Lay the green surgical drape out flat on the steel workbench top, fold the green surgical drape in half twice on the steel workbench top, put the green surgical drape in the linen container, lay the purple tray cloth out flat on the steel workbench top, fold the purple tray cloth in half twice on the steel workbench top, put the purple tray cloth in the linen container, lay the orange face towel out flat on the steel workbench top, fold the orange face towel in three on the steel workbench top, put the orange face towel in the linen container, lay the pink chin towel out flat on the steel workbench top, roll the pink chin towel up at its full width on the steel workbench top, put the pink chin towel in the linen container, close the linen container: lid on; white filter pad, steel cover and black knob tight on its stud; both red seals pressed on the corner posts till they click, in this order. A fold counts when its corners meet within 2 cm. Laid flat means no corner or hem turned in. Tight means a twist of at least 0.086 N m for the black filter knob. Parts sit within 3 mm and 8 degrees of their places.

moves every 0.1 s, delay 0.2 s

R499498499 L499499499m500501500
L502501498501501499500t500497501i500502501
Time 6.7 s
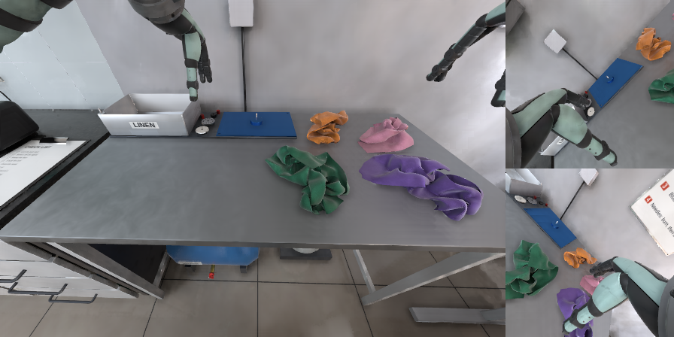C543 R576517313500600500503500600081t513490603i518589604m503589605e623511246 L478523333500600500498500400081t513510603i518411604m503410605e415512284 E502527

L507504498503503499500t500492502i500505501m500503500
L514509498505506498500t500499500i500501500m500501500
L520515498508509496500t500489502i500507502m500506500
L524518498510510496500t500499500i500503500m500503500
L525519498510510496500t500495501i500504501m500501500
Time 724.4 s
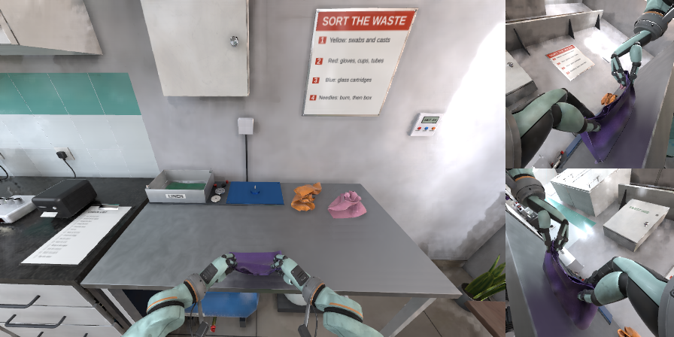C529 R521625330460575554457433561000t513531605i519543606m504543606e595625240 L487626328542574552454567442000t511467606i514455606m504456606e413626240 E501527

R500469522495505496500 L501469522495494505500
R500470523495505496500 L502470523496495504500
R500471523496505497500 L501471523497495503500e518493535
R500472523499505498500 L500472523499496502500
R501472524500504499500 L500472524500496501500
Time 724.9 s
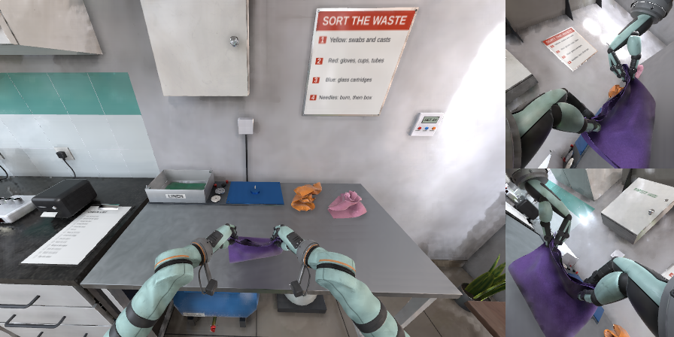C529 R521611341470582549459442570000t513531605i519543606m504543606e589623256 L487611340533582548455558432000t511467606i514455606m504456606e421625255 E501527

R501472525500503500500 L500473525500496501500
R501474527500503500500 L501474527500496500500
R501476528501504499500 L501476528501497500500
R502478529501504499500 L500478529501497500500
R501481529501503500500 L500481530501497500500
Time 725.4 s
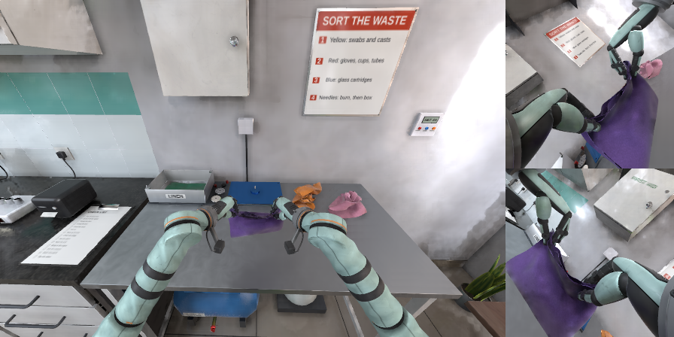C529 R521597355474583549463444574000t513531605i519543606m504543606e584616273 L487597354528583548460556427000t511467606i514455606m504456606e428618273 E501527

R501485530501502500500 L501484531
R502487531 L501486532
R502488532 L500487532500499501500
R502490534 L500489533
R502492533 L500492533501499500500
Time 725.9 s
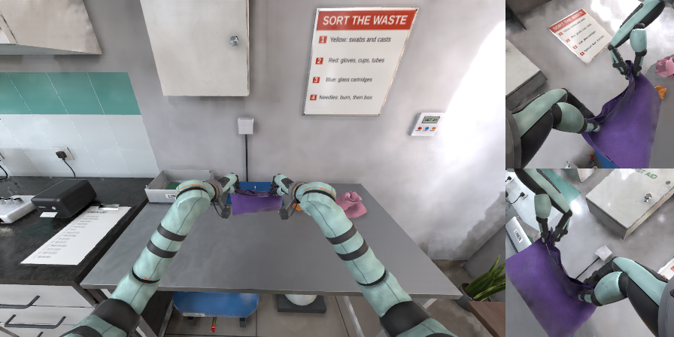C529 R522588372476583551466444576000t513531605i519543606m504543606e579606285 L488588371527583549462556426000t511467606i514455606m504456606e431608287 E501527

R501494526 L499494526
R501496517 L499496517
R501497507 L499498507
R501498501
L499498499
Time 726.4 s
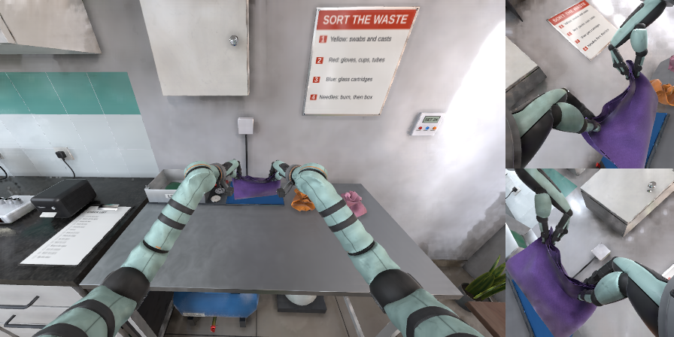C529 R522584388476583551466444576000t513531605i519543606m504543606e576596293 L488584387526583549463556426000t511467606i514455606m504456606e434598295 E501527

hold
hold
hold
hold
hold
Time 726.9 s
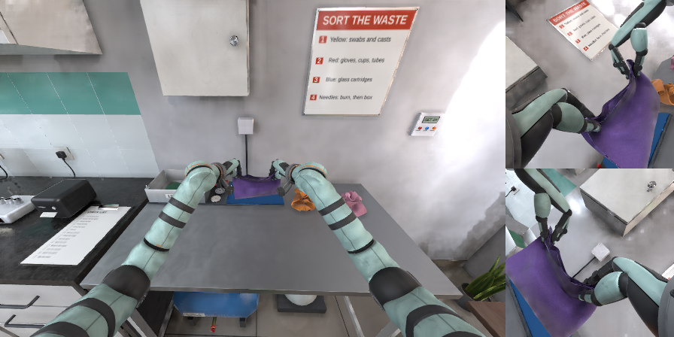C529 R522584389477583551466444575000t513531605i519543606m504543606e576596294 L488584388526583550463556426000t511467606i514455606m504456606e434598295 E501527

hold
B500501500
B502507500
B504516500
B507525500
B509533499
